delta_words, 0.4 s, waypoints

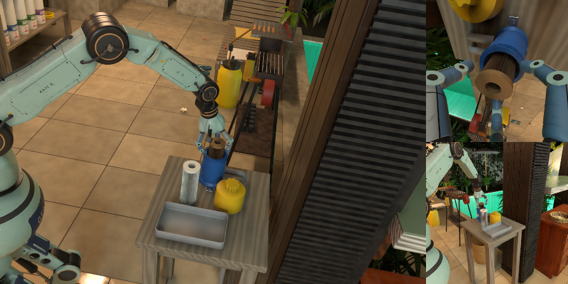R 110 792 1071, 28 95 14, -80 15 58, 79, tips 0 -48 146, 41 24 147, -40 23 146. Camera 953, 7 59 81, 99 -12 0

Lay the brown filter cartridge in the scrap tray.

R right 1 tipaway 0 close 20t500512501i489494501m511494501
